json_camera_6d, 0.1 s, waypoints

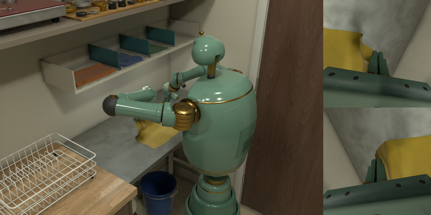R 23 -33 2012, -37 65 67, 70 66 -26, 2. L -144 67 1826, -36 65 68, -70 -66 26, 2. Base. Camera 1919, -1 -88 -48
{"right": {"position": [0.023, -0.033, 2.012], "rotation": [0.611, -0.376, 0.696, 0.702, 0.664, -0.257], "gripper": 0.002}, "left": {"position": [-0.144, 0.067, 1.826], "rotation": [-0.613, 0.384, -0.691, -0.705, -0.661, 0.259], "gripper": 0.002}, "base": [0.000, 0.000, 0.000]}

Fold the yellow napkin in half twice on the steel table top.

{"right": {"position": [0.027, -0.032, 2.010], "rotation": [0.611, -0.379, 0.695, 0.704, 0.662, -0.258], "gripper": 0.004}, "left": {"position": [-0.140, 0.068, 1.824], "rotation": [-0.613, 0.381, -0.692, -0.703, -0.664, 0.256], "gripper": 0.003}, "base": [0.000, 0.000, 0.000]}
